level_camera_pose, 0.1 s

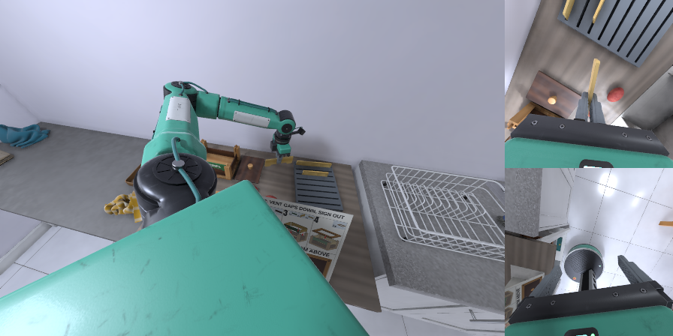R 493 459 -161, 0 100 0, 21 0 -98, 110. L 123 572 561, 0 100 0, 19 0 -98, 5. Base. Head 58 48. Camera 752, 0 75 67, 100 0 0
R623615210500600500521500402110 L531643390500600500519500402005 B500500500 E500500

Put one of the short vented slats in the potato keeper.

L520643394500600500530500405000 E499500
